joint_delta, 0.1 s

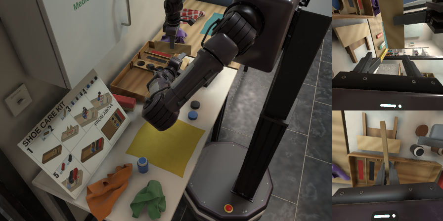R joints 98 28 -118 102 -65 2 145, 451 -114 945, 0 -1 -100, -30 95 0, 7. L joints 31 48 -79 102 -12 22 -70, 368 -43 923, 9 -97 -23, -20 -24 95, 72. Torso joints 820. Base. Camera -113 927 1781, 34 -58 -74, -87 -50 0

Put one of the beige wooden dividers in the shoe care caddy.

R498506498485505500489497 L548498481506443475474501 B500500500
